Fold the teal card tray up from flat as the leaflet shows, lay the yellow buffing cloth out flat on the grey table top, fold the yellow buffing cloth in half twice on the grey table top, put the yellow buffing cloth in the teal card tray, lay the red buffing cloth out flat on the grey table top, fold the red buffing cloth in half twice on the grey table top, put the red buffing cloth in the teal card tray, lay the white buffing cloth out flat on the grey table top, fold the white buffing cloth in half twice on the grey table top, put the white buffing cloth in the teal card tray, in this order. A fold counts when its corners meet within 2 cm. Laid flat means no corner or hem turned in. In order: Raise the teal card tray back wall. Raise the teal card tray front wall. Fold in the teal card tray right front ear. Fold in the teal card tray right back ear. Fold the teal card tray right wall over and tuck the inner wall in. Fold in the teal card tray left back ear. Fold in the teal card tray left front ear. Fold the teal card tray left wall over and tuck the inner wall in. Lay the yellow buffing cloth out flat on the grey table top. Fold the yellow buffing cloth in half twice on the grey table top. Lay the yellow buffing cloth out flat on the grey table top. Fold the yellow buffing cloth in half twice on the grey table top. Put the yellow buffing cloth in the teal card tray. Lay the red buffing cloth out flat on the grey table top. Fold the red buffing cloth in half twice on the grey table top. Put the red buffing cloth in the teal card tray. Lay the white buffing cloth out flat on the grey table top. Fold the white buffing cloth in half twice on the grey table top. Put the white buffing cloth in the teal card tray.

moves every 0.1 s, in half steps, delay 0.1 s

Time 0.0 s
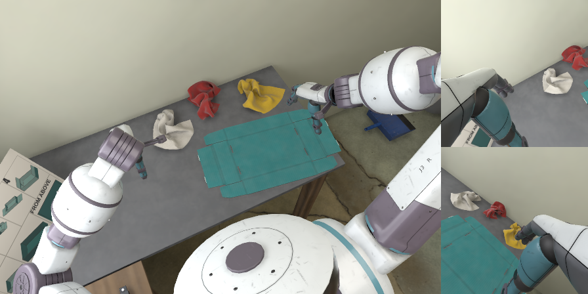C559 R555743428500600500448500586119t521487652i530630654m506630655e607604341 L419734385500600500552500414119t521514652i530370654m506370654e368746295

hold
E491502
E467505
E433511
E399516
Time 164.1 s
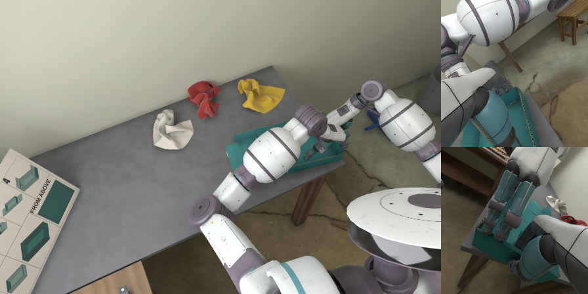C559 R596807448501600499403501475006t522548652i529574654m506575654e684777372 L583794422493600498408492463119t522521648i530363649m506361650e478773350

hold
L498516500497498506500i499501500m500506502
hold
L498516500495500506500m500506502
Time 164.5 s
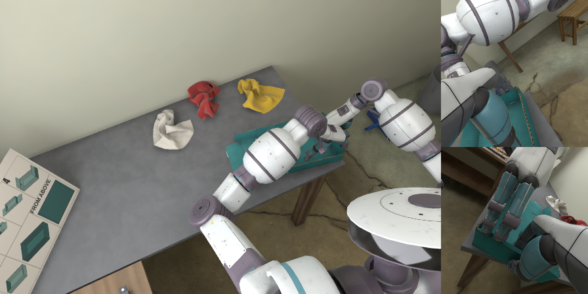C559 R596807448501600499403501475006t522548652i529574654m506575654e684777372 L583795422493600498408493462119t522521648i530363649m506360650e478774349

Lm500507502
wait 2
L496512500m500507503
L496508502495502508500i500500501
L496504504495504508500m500508503
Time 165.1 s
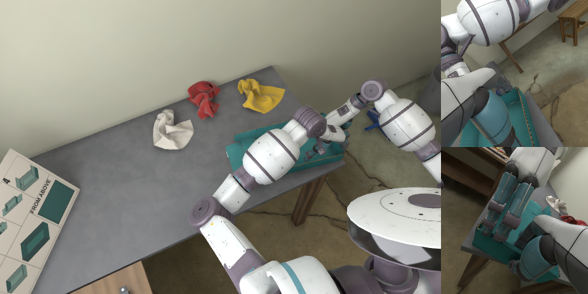C559 R596807448501600499403501475005t522548652i529574654m506575654e684777372 L583795422494600498408494462119t522521648i530363649m506361650e478774349

L498500504495504508500
L498498504m500509502
L496496502495502506500m500509502
L496494502498504504500
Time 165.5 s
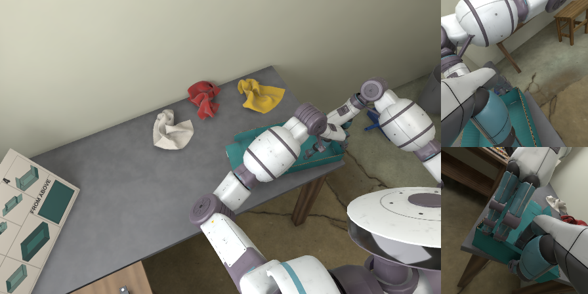C559 R596807448501600499403501475005t522549652i529574654m506575654e684777372 L583794423492600497407492465119t522521648i530363650m506362651e478773351

L498492504498504504500i500500499m500508501
L498492504
L496494504500502502500
R502502500 L494496501m500497499
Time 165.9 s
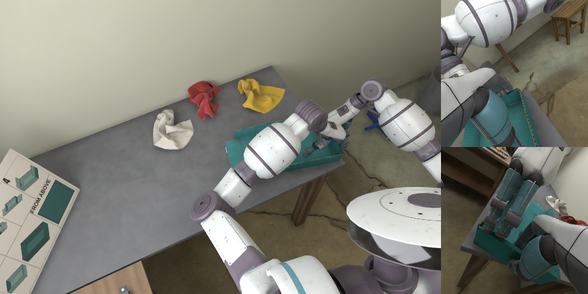C559 R596807448501600499403501475005t523549651i529574654m506575654e684777372 L582793423490599496406490467119t522521648i530364650m506369652e479771353

L492498499500502500500m500494498
L494502499m500494498
Lm500496499
Lm500498500
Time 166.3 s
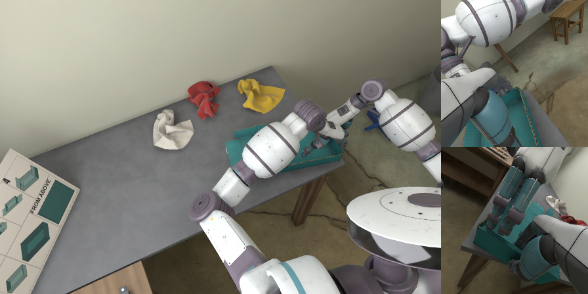C559 R597807448501600499403501475005t523549651i529574654m506575654e684777372 L580792423490599496406490468119t522521648i530363649m506364650e478770352

Rt499505499
L500500500
hold
hold
L500500500
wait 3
L502502500
L504504500
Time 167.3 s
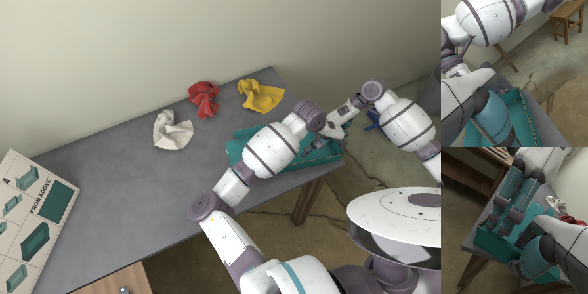C559 R597807448501600499403501475005t522549652i529574654m506575654e684777372 L580793423490599496406489468119t522521648i530363649m506362650e478770352

L504506500
hold
L500504500
L500504500
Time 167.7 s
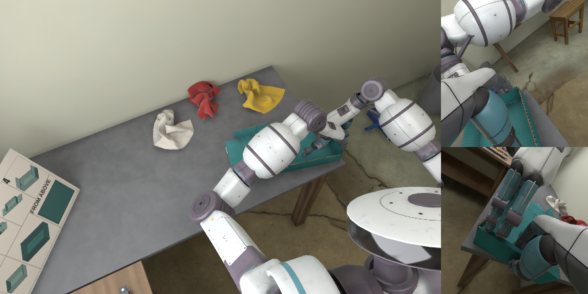C559 R597807448501600499403501475005t522549652i529574654m506575654e684777372 L581793423490599496406489468119t522521648i530363649m506362650e478771352

L500506500
hold
L500508500
L500508500
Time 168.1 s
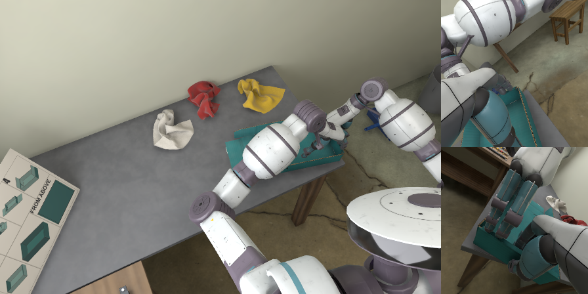C559 R597807448501600499403501475005t522549652i529574654m506575654e684777372 L581794423491600497406490468119t522521648i530363649m506362650e478771352

L500508500m500501501
L500510500
Lm500502501
L498512500
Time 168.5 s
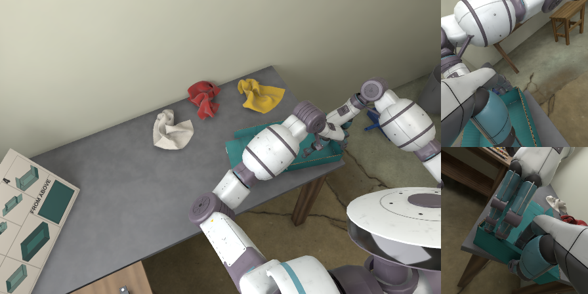C559 R597807448501600499403501475006t522549652i529574654m506575654e684777372 L581794423492600497406491468119t522521648i530363649m506361650e478772351

hold
L498514500m500503502
L498516502
L498516502
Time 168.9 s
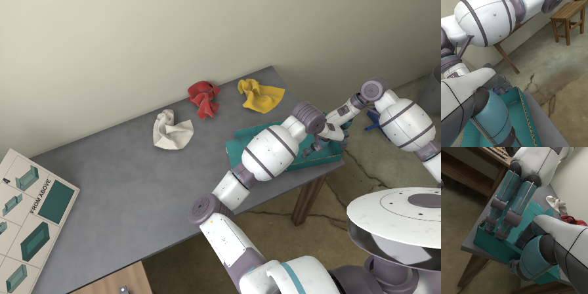C559 R597807448501600499403501475006t522549652i529574654m506575654e684777372 L581794423493600498405493468119t522521648i530363649m506361650e478772350

L500518500m500504502
L500520500
L500522500
L498522500
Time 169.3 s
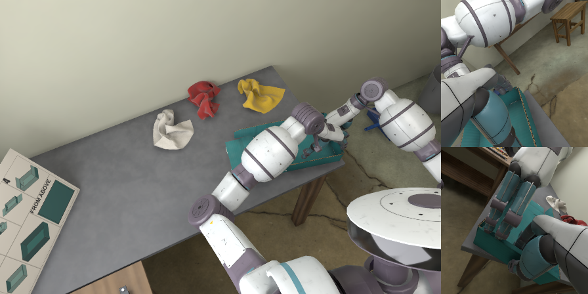C559 R597807448501600499403501475006t522549652i529574654m506575654e684777372 L581795423494600499405494468119t522521648i530363649m506361650e478773350

L498522500m500505502
L498522500m500506503
L498524500m500507503
hold
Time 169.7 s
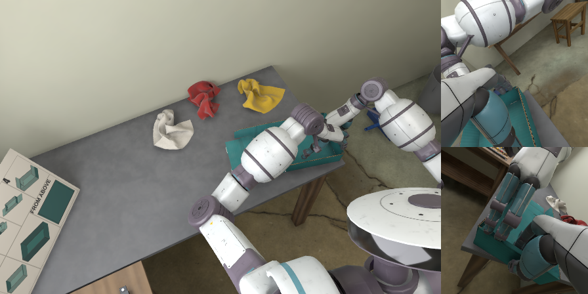C559 R597807448501600499403501475006t522549652i529574654m506575654e684777372 L581795423494600499405494468119t522521648i530363649m506361650e477773350

hold
Li500500501m500508504
Ri501495499m499499500
Rt500504498
Ri500496499m500499500 L496524500m499508503
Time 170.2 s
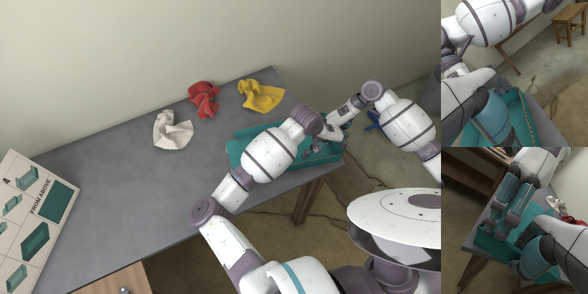C559 R597807448501600499403501475006t522548652i530574654m506575654e684777372 L581795423495600499405495468119t522521648i530363650m506361650e477774349

Rt500503499 Li500501500
Lm499509503
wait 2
Lm499509503
L496526500493500513500
Rt500503499i500497499 L496528500492500515500m499510503
hold
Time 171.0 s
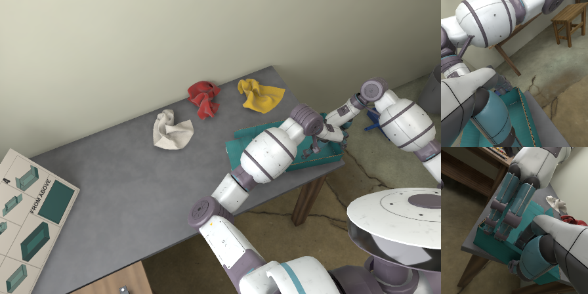C559 R596807448501600499403501475006t522548652i530574654m506575654e684777372 L581796423495600500405495469119t522521648i530363650m506362650e477774349

L494530497490498515500
L494532497
L494534497490498517500
L494536497m500511504
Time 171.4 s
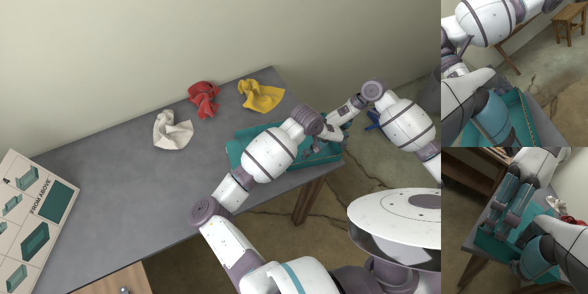C559 R596807448501600499403501475006t522548652i530575654m506575654e684777372 L581796423495600499405495468119t522521648i530363650m506361650e477774349

L494538499490500519500
L492538499m500512505
L492540499
L492542497488500521500m499513505
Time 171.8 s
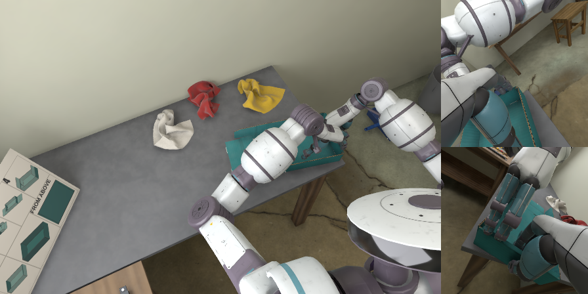C559 R597807448501600500403501475006t522548652i530575654m506575654e684777372 L581796423495600500405495468119t522521648i530362649m506360649e477774349

L492544499i500502500
L492546499488498523500m499514505
hold
Li500503501m499515506
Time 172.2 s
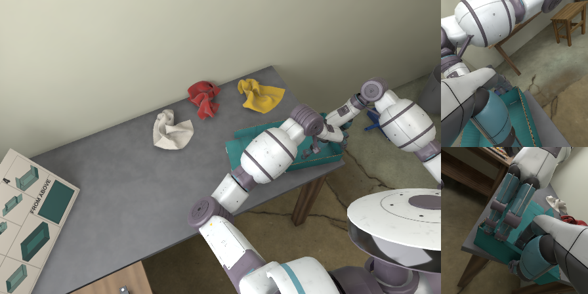C559 R597807448501600500403501475006t521548652i530575654m506575654e684777372 L581796423495600500405495468119t522521648i530362649m506360649e477774349

hold
Lm499516506
hold
L492542499i500503502m499517506
L494538499
L494532499486500523500m499518506
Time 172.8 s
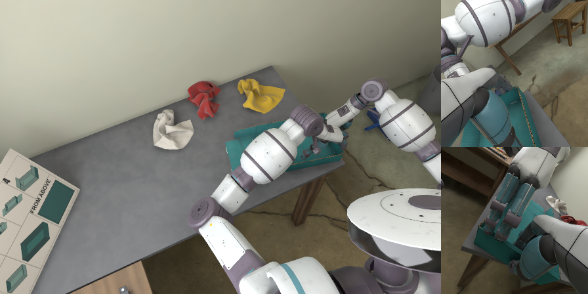C559 R597807448501600500403501475006t521548652i530575654m506575654e684777372 L581796423495600500405495468119t522521648i530363649m506360650e477774349

L494528499
L494524499
Rt502503499 L496520500486498519500i501503501m499518505
L496516500
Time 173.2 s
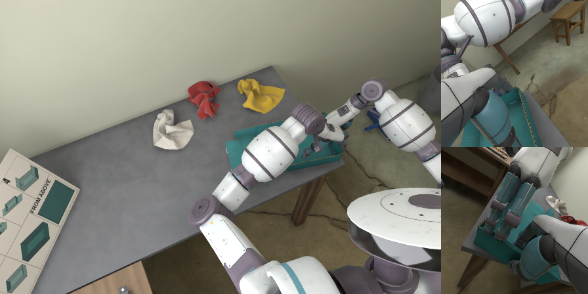C559 R597807448501600499403501475006t521548652i530575654m506575654e684777372 L581795423493600499405493469119t522521648i530364650m506361651e478773350

L494514499m500518504
Ri500496499 L494512499
Li500500499
Li499498499
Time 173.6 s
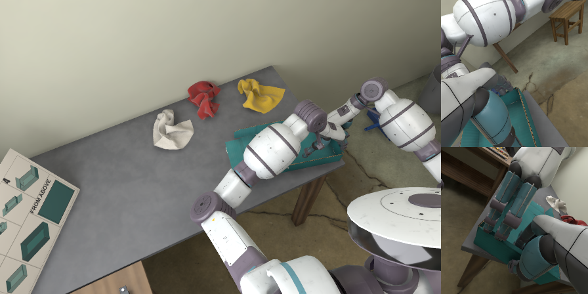C559 R597807448501600499403501475006t522548652i530575655m506575654e684777372 L582794423490599496406489469119t522520648i531366651m505362652e479771353

L492516499493500511500m501517503
hold
Li500499500m501517502
L492514499
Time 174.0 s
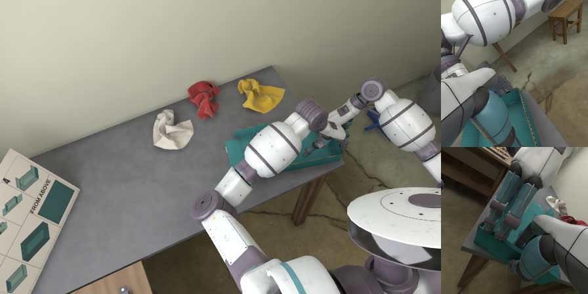C559 R596807448501600499403501475006t523548652i530575655m506575654e684777372 L582794423489599495406488469119t522520648i530364650m505363652e480771353

L494510499m501517502
Rt500502500 L496502500
Rt498502500m500499500 L498490500m501510501
L500484500497496506500m501508501
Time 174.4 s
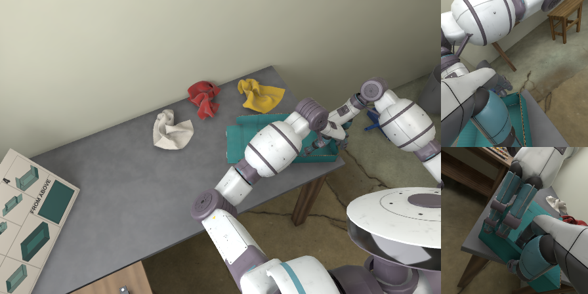C559 R596807448501600499403501475006t524548652i530576655m506574654e684777372 L581793423488599494406487469119t522520648i530363650m506370652e480770354

L504482498500490504500m500505500
L511488495500482502500m500494499
L517496492500474500500m499488498
L519500490500470500500m500489498
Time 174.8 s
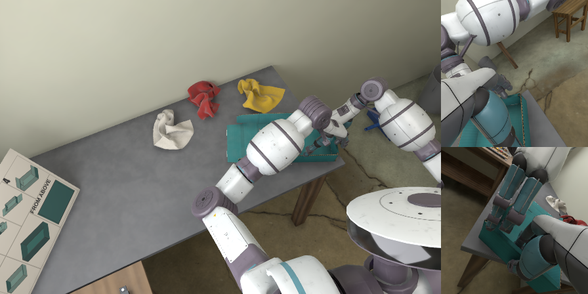C559 R596807448501600499403501475007t523548652i530576655m506573654e684777372 L582790423486599493409484463119t522520648i530363650m506375652e481769355

L517502490502468500500m500493499
L517502488502468500500e505512492
L518504486502468500500
L517502488502468500500
